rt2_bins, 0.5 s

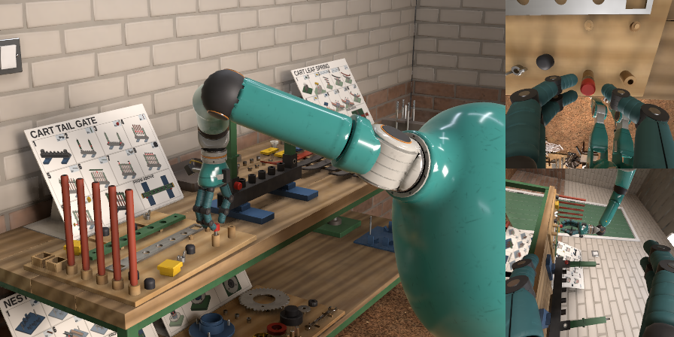R 287 -174 962, 23 95 21, -24 -15 96, 126, tips 0 -75 146, 12 74 147, -12 74 147. L 497 313 925, 0 0 -100, 25 -97 0, 29, tips 0 23 145, 12 -23 146, -12 -23 146. Base. Camera -814 1294 1523, 74 -62 -28, -64 -77 -1

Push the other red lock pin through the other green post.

0 128 128 128 128 128 128 0 128 128 128 128 128 128 128 128 128 128 127 125 128 128 128 200 128 130 129 128 128 128 128 127 128 128 128 128
